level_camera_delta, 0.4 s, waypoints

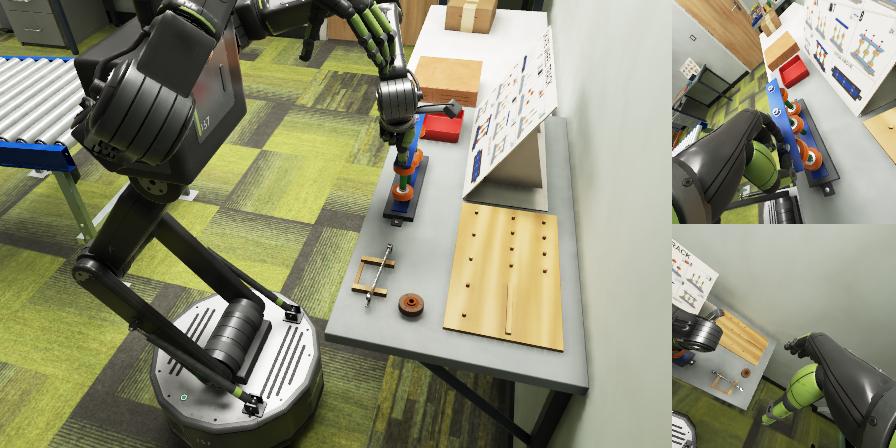R 3 318 705, 0 100 0, 96 0 -27, 96, tips 15 -12 123, 21 106 124, 4 106 125, -13 107 122, -28 104 102. L 125 657 949, 0 100 0, -15 0 -99, 11, tips 18 -29 107, 18 -65 107, 7 -44 74, -9 -40 66, -21 -39 60. Base. Camera 1599, -2 67 75, 100 3 0

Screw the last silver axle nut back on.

R500500502500500500500 L500499502500500500499t500498500i500503500m500500500r500500500l500500500 B500500500
